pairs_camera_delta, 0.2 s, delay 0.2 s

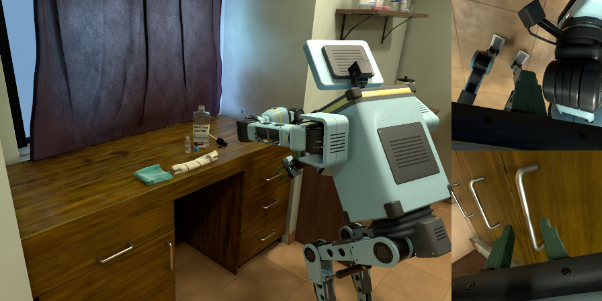R 297 134 1935, -54 47 70, -49 -85 19, 36. L 357 32 1738, 12 97 22, 69 -24 69, 0. Base. Camera 1399, 4 -93 -36

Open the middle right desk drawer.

R: position x=+1 y=-1 z=-2 | L: position x=+0 y=+0 z=+0 | base forward=-2 left=-1 turn_left=+0.0
